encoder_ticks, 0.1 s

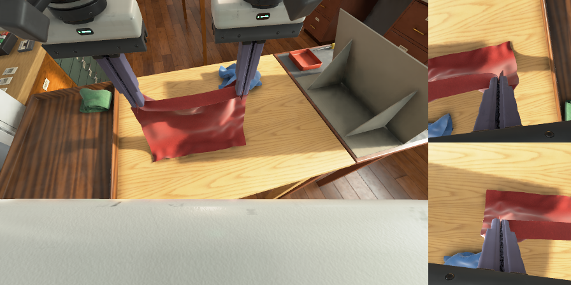R joints 112 24 -92 100 -73 92 -111, 426 -62 252, 6 0 -100, -13 99 -1, 2. L joints 121 43 -101 115 -69 90 -101, 392 167 249, 6 1 -100, -15 99 0, 2. Torso joints 354. Base. Head 0 60. Camera 137 0 506, 50 0 -87, 0 -100 0
3320,2320,1001,3185,1221,3099,780,2,3420,2543,903,3361,1263,3071,893,2,354,0,0,2048,2049,2730

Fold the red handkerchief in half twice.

3292,2309,984,3152,1177,3071,753,0,3399,2536,874,3334,1217,3038,866,0,354,0,0,2048,2049,2730
